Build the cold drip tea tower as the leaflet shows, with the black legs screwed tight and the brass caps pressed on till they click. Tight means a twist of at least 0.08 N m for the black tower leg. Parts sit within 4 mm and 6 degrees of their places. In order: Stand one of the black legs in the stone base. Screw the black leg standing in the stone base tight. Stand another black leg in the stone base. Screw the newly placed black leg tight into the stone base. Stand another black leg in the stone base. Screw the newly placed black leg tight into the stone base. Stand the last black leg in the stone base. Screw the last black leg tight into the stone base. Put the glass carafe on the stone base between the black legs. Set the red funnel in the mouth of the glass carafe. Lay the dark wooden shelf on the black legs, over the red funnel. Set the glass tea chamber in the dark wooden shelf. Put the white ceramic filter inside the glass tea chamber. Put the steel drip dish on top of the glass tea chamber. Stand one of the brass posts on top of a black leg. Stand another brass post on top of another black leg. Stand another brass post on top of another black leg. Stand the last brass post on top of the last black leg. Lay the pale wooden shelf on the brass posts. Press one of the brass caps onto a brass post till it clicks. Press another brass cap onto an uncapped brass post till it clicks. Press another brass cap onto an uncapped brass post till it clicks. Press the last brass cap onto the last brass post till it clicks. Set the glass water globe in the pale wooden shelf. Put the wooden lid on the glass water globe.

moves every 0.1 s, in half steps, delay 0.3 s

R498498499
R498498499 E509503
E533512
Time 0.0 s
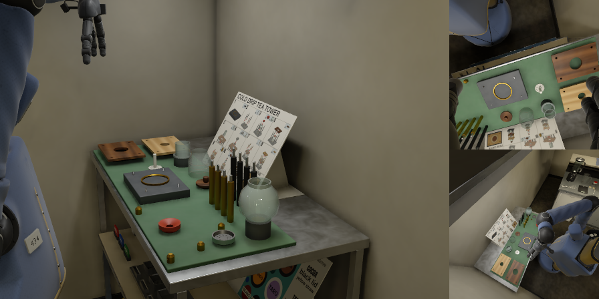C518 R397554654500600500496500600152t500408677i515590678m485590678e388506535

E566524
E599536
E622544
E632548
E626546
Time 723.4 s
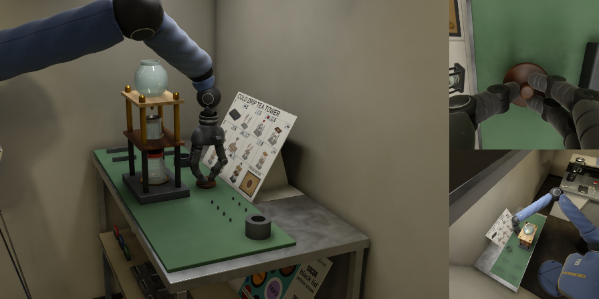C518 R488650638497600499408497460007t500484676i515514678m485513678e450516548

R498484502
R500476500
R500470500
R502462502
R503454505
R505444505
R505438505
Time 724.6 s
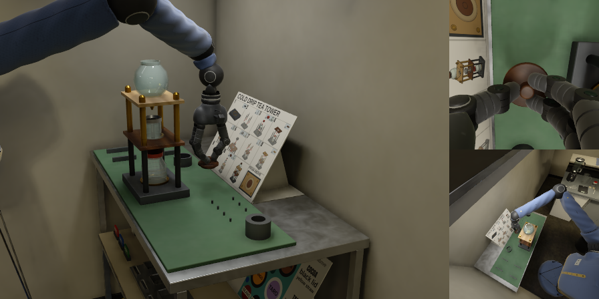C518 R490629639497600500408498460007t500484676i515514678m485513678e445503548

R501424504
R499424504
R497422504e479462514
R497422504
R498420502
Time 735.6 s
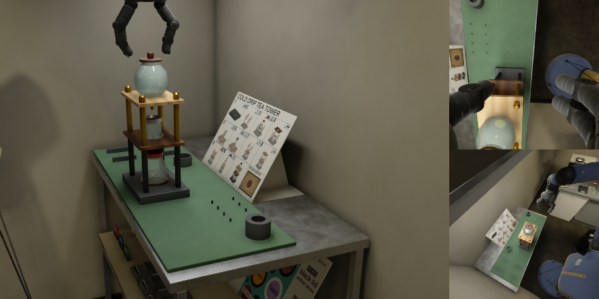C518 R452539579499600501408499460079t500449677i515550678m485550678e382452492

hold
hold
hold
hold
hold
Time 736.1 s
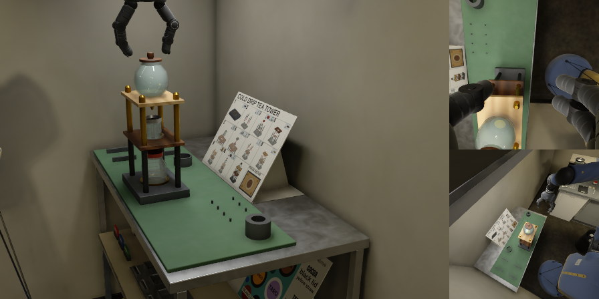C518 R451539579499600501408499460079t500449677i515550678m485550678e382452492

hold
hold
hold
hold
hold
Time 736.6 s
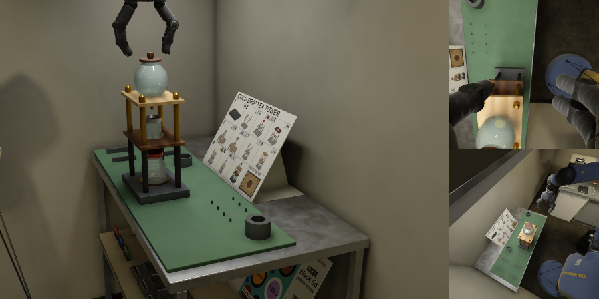C518 R451539579499600501408499460079t500449677i515550678m485550678e382452492

done
